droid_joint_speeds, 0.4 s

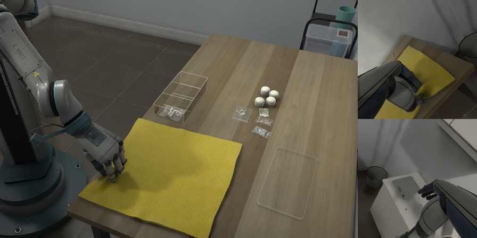R joints 154 18 65 87 84 99 -141, 498 0 354, 0 0 -100, 98 -17 0, 93, tips 15 -10 122, 21 103 119, 4 105 123, -13 105 119, -28 101 98. L joints 121 -8 -33 75 13 -28 43, 656 425 17, -6 11 -99, -69 -73 -3, 12, tips 14 -34 122, 21 -64 123, 4 -57 124, -13 -57 119, -28 -59 108. Torso joints 633. Camera 1244 466 658, -75 17 -63, 21 98 1

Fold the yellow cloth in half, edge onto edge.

[0.00, 0.00, 0.00, 0.00, 0.00, 0.00, 0.00, 0.00, 0.000, 0.000, 0.000, 0.000, 0.000, 0.000, 0.000, 0.000, 0.000, 0.000, 0.000, 0.000, 0.000, 0.000, 0.000, 0.00, 0.00, 0.00, 0.00, 0.00, 0.00, 0.00, 1.00, 0.000, -0.014, 0.000, 0.000, 0.013, -0.003, 0.000, 0.018, -0.001, 0.000, 0.015, 0.000, 0.000, 0.014, -0.004, 0.000]
